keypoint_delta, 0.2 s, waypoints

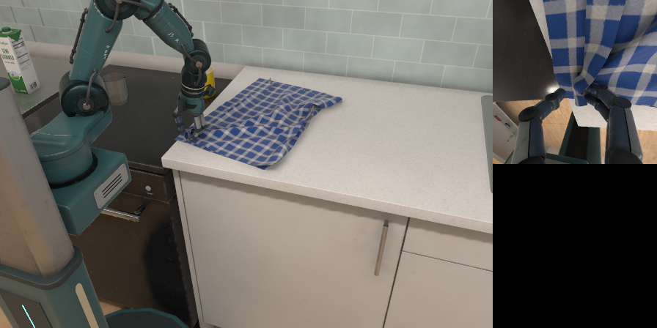R -187 616 1022, -22 97 7, 81 22 -54, 24, tips 0 -20 122, 10 19 123, -10 19 123. Camera 699, -2 58 81, 100 4 0

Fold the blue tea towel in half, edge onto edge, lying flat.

R491498507503501498496499503t500500500i500500500m500500500
